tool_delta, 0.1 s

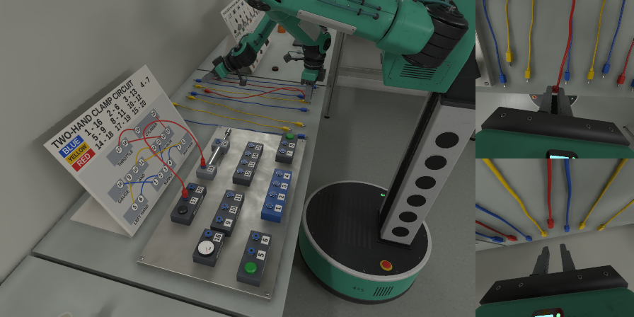R -136 618 1250, -77 59 25, -31 0 -95, 23. L 257 602 1060, 0 100 0, 42 0 91, 12. Base. Camera 684, 0 65 76, 100 1 0

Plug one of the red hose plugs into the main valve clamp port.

R511501504507500505499 L500500500500500500488
